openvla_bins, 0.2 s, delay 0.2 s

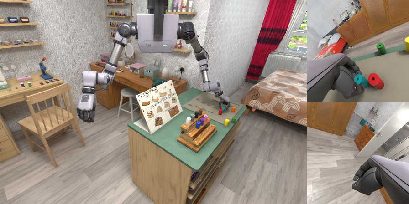R -327 93 843, -1 87 50, -1 50 -87, 3, tips 15 37 125, 21 56 125, 5 55 125, -12 57 122, -30 57 109. L 610 57 1380, -2 87 49, -98 -12 18, 23, tips 15 -28 124, 22 -66 125, 5 -65 125, -11 -40 65, -27 -38 58. Base. Camera 1510, 2 -87 -49

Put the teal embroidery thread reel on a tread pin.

128 128 128 128 128 128 11 128 128 128 128 128 128 128 128 128 128 128 128 128 128 128 128 115 121 128 128 128 17 128 129 128 128 128 128 128 127 129 128 128 127 128 128 127 128 128 128
